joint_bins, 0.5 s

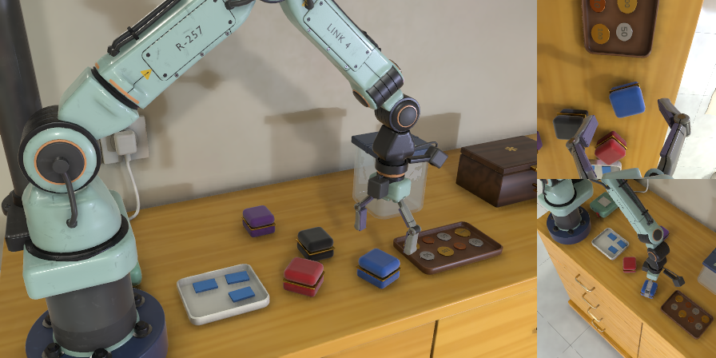R joints 3 48 6 93 6 39 -22, 427 2 71, -1 0 -100, 33 -94 0, 80. Camera 15 -560 497, 33 84 -43, 93 -38 -1

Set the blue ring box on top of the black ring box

128 132 128 129 128 123 128 222
